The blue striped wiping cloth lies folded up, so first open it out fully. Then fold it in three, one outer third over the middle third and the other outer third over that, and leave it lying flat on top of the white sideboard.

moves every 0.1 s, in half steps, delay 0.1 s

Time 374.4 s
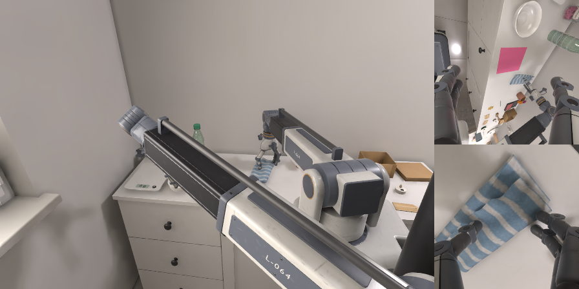C527 R551668511498600499588502547076t500455646i512550646m488544647e555604487 L460613430530583547493453588126t500575645i512426647m488426647e459566383

R495498494t500496500i500502501m500504500
R496498496t500496500i500502501m500504500
R496498496t500496500i500502501m500504500
R496498496t500496500i500502500m500504500
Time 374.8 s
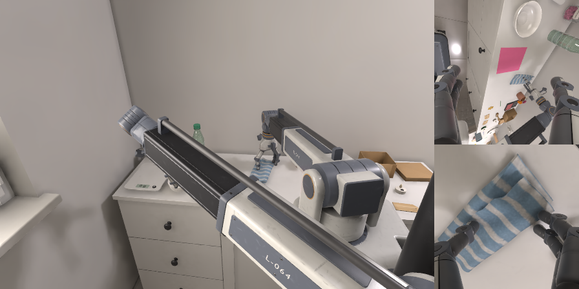C527 R550668510498600499588502547084t500450646i512553646m488549647e555604486 L460613430530583547493453588126t500575645i512426647m488426647e459566383

R496498496t500496500i500502500m500504500
R495498494t500496500i500503500m500504500
R495498494t500496500m500504500
R496498496t500496500i500504500m500505500
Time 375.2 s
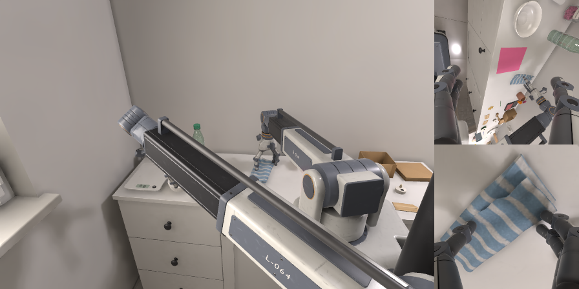C527 R549668510498600499588502547092t500446646i512557646m488553647e554604485 L460613430530583547493453588126t500575645i512426647m488426647e459566383

R496498496
Rt500498500i500501500
hold
R500496498
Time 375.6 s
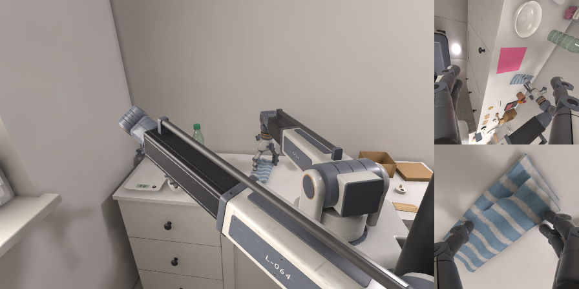C527 R548668509498600499588502547100t500442646i512560646m488557647e553604485 L460613430530583547493453588126t500575645i512426647m488426647e459566383

Ri500498501
hold
R500492498i500497501
R500476498i500499500
R499458494500502500500t500508501i500495501m500495501
R498442484500504500500t500521500i500486501m500486501
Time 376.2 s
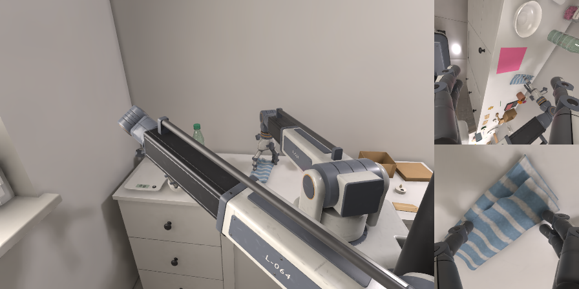C527 R548666509498600499588503547099t500442646i512559647m488558647e553602485 L460613430530583547493453588126t500575645i512426647m488426647e459566383

R493436475500508500500t500499499i500501499m500501499
R488434463500514498500t500501499i500496499m500496499
R488438457502516496500t500500499i500492499m500492499
R490448461502514498500t500507500m500490500
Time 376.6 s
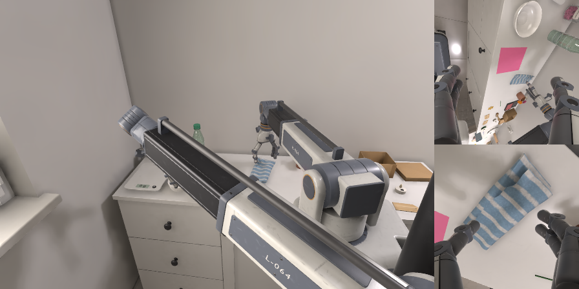C527 R546654505498600499591502541087t500449646i512554647m488553647e552592480 L460613430530583547493453588126t500575645i512426647m488426647e459566383

R491462471500510498500t500509500i500489500m500489500
R494480484t500508500i500488500m500488500
R499492494i500489500
Rt500505500i500495500m500495500
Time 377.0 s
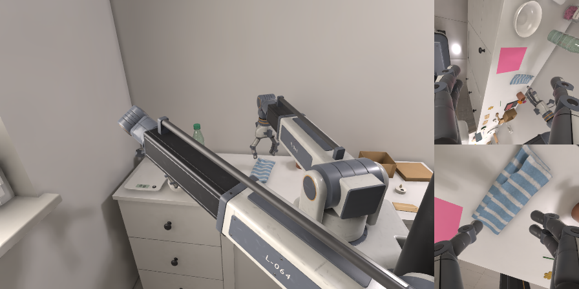C527 R544646499500600500594500534063t500458646i512539647m488538647e549586474 L460613430530583547493453588126t500575645i512426647m488426647e459566383

Rt500504500i500496500m500497500
Rt500505500
Ri500496499m500496499
R502500502500486500500t500512498i500490498m500489498
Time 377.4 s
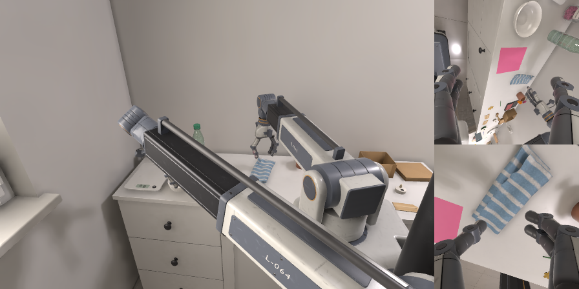C527 R545646499500600500594500534054t500463646i512534647m488534647e549585474 L460613430530583547493453588126t500575645i512426647m488426647e459566383

R505506510502460502500t500507500i500493500m500492500
R510510515502440502500t500512500i500489500m500489500
R510510517502434502500t500510501i500490501m500489501
R510512517502432502500t500511500i500489500m500489500
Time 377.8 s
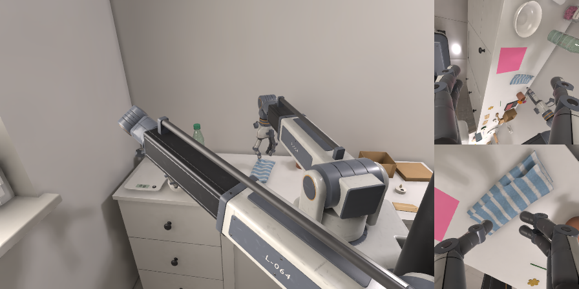C527 R545647501499600501582500557036t500472645i512526646m488525646e550587476 L460613430530583547493453588126t500575645i512426647m488426647e459566383

R510512515502432500500t500507498i500495499m500495499
R510512515504434500500t500518493i500486495m500486495
R510510517504434502500t500502500i500499500m500498500
R510510517504432502500t500510497i500492498m500491498
